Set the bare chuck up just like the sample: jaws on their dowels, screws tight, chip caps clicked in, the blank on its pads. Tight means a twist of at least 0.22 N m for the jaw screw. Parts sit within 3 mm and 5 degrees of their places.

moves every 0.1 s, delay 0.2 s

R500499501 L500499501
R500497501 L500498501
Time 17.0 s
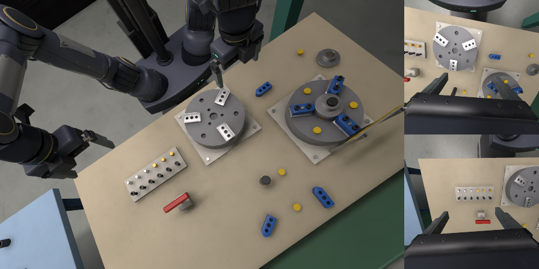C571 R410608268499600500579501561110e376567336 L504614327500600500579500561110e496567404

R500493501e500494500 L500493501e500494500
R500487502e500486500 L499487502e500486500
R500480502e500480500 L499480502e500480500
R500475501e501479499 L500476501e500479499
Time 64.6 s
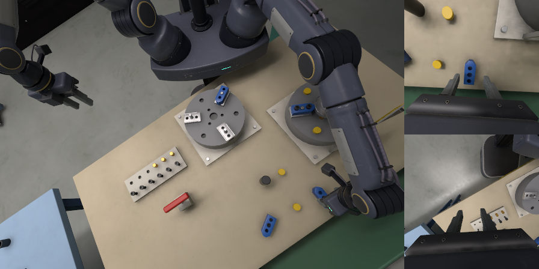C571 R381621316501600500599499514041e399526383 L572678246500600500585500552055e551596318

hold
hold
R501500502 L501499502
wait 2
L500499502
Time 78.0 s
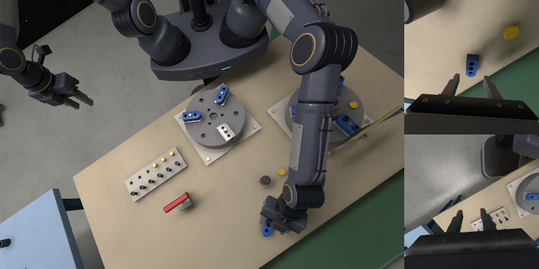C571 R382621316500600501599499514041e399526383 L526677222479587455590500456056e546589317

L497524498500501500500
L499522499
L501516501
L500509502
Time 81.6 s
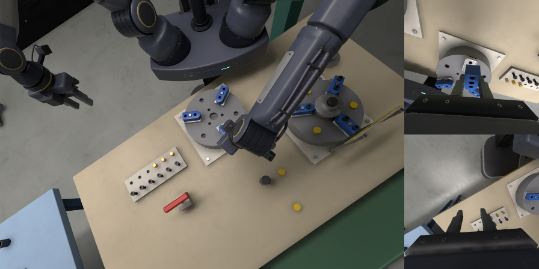C571 R382621316500600501599499514041e399526383 L493652299472589536424503435030e555564331

L499515505501505503500
L500508501500501501500
hold
hold
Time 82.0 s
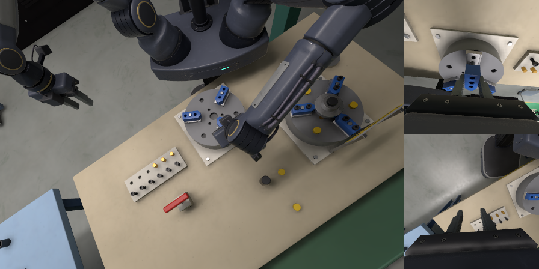C571 R382621316500600501599499514041e399526383 L492658303472587541417500445030e556569328

hold
L501499501
L501500500
L501501500
L501503501
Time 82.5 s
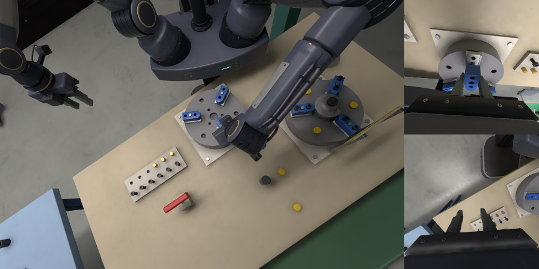C571 R382621316500600501599499514041e399526383 L492658303472587541417500444030e556569328

L500504501
L500504501
L500504501
L501505501
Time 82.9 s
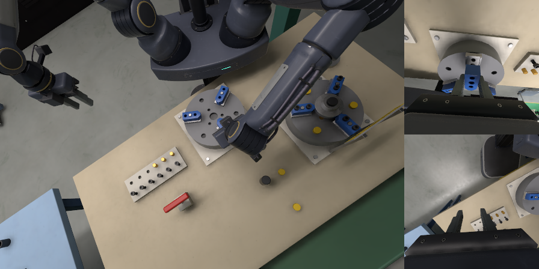C571 R382621316500600501599499514041e399526383 L492660303472587542417500444030e555570327

L501505501
L501504501
L501504501
L501504501
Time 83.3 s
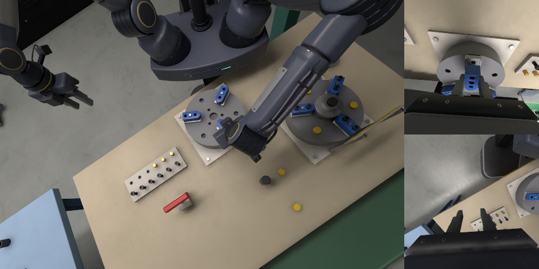C571 R382621316500600501599499514041e399526383 L492662303472587541417500444030e555571327

L500505501
L500505501
L500504501
L501504501
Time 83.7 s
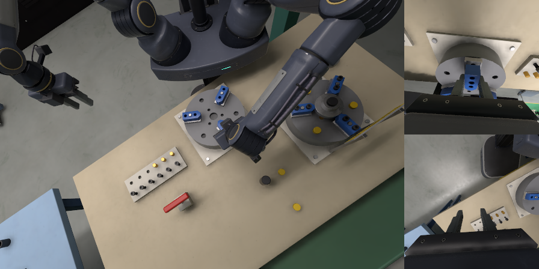C571 R382621316500600501599499514041e399526383 L492664303472587542417500444030e555572326

L501504501
L501504501
L501504501
hold
